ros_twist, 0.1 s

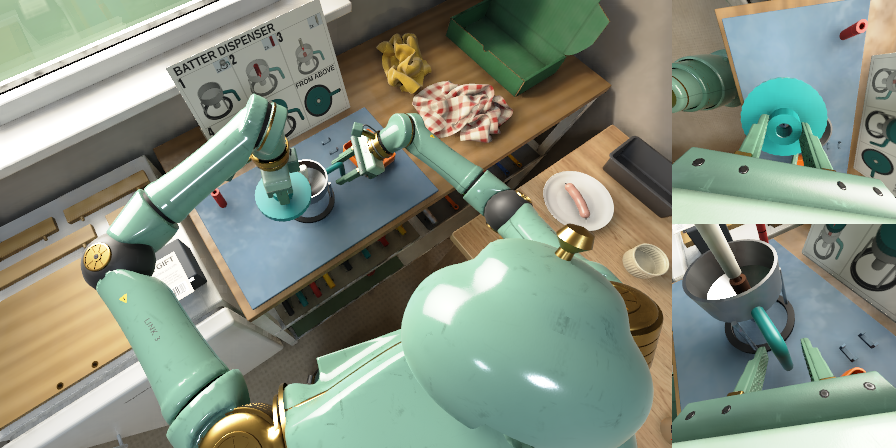R 586 -35 57, 11 75 -66, 99 -10 5, 47. L 487 120 220, 1 0 -100, 100 -6 1, 42. Base. Camera 106 109 877, 38 -10 -92, -30 -95 -2

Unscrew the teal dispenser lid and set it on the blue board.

right_twist: {linear: {x: 0.000, y: 0.000, z: 0.000}, angular: {x: 0.00, y: 0.00, z: 0.00}}
right_gripper: {position: 0.047}
left_twist: {linear: {x: -0.126, y: 0.120, z: -0.171}, angular: {x: -0.01, y: 0.02, z: -1.58}}
left_gripper: {position: 0.033}
cmd_vel: {linear: {x: 0.000, y: 0.000}, angular: {z: 0.00}}
